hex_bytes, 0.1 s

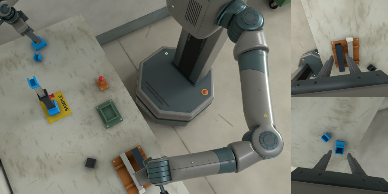R -474 1075 768, 20 97 17, -64 0 77, 66. L 67 1075 145, -8 99 15, -86 0 -50, 50. Base. Camera 1914, 5 92 39, 100 -6 0

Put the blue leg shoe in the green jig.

80C7F38318008008007C080D80084B8008008009C1800800800
